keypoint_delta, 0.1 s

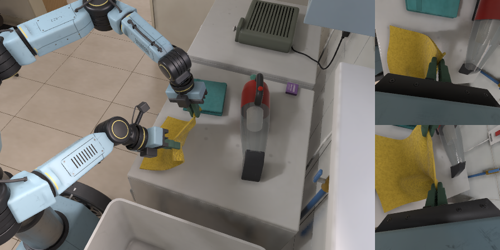R -30 723 480, 72 65 25, 70 -67 -24, 3. L 31 732 614, 29 96 -3, 90 -29 -32, 7. Camera 858, 1 79 61, 100 -1 0

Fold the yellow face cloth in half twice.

R493508508503497499497503502 L495508505504499499496501502
